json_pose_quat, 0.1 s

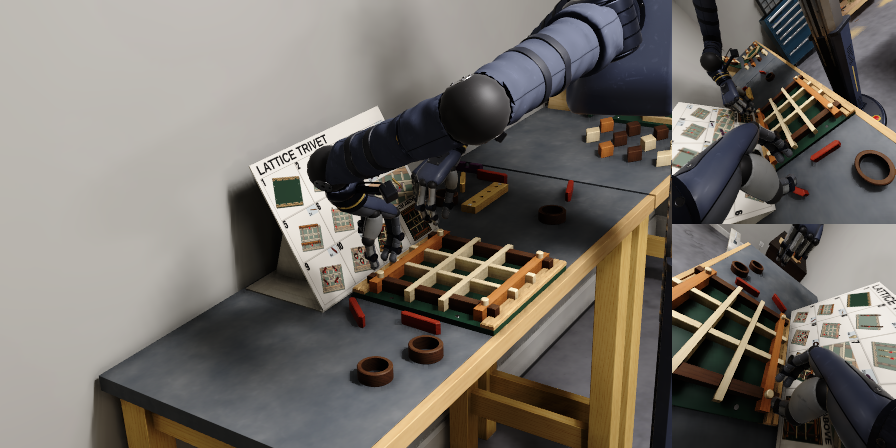R 386 -37 80, 0 0 -100, 53 85 0, 21, tips 15 29 125, 24 65 125, 6 65 125, -10 40 66, -21 39 59. L 414 308 142, 0 0 -100, 37 93 0, 23, tips 15 -28 124, 24 -66 126, 6 -66 126, -10 -40 66, -21 -39 59. Base. Camera -2 1783 866, 29 -87 -39, -95 -29 -6
{"right": {"position": [0.386, -0.037, 0.080], "rotation": [0.000, -0.277, -0.961, 0.001], "gripper": 0.021, "thumb": [0.015, 0.029, 0.125], "index": [0.024, 0.065, 0.125], "middle": [0.006, 0.065, 0.125], "ring": [-0.010, 0.040, 0.066], "little": [-0.021, 0.039, 0.059]}, "left": {"position": [0.414, 0.308, 0.142], "rotation": [0.000, -0.189, -0.982, 0.000], "gripper": 0.023, "thumb": [0.015, -0.028, 0.124], "index": [0.024, -0.066, 0.126], "middle": [0.006, -0.066, 0.126], "ring": [-0.010, -0.040, 0.066], "little": [-0.021, -0.039, 0.059]}, "base": [0.000, 0.000, 0.000]}

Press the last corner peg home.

{"right": {"position": [0.385, -0.037, 0.078], "gripper": 0.023, "thumb": [0.015, 0.028, 0.125], "middle": [0.006, 0.066, 0.126], "little": [-0.021, 0.039, 0.060]}, "left": {"gripper": 0.024, "thumb": [0.015, -0.027, 0.124], "middle": [0.006, -0.067, 0.126], "ring": [-0.010, -0.041, 0.066], "little": [-0.021, -0.039, 0.058]}}
